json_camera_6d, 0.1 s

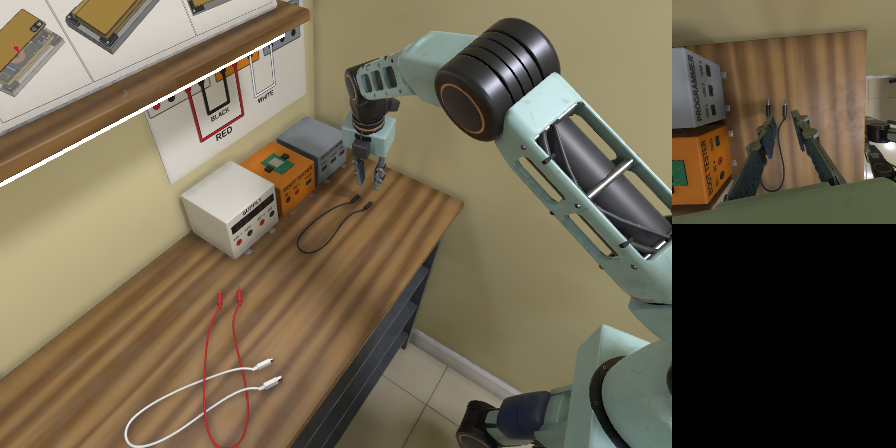R 78 -106 981, 8 52 85, 91 31 -27, 29. Camera 761, 2 -67 -74
{"arm": {"position": [0.078, -0.106, 0.981], "rotation": [0.404, -0.797, 0.449, 0.912, 0.310, -0.270], "gripper": 0.029}}

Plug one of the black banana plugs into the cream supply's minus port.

{"arm": {"position": [0.059, -0.109, 1.009], "rotation": [0.501, -0.774, 0.387, 0.859, 0.391, -0.330], "gripper": 0.029}}
